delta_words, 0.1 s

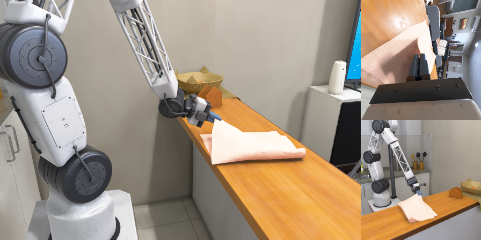R 137 420 1063, 91 41 11, 41 -91 1, 2. Camera 504, 0 37 93, 100 0 0

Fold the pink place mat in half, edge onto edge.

R left 18 down 20 away 13 ccw 1 close 2
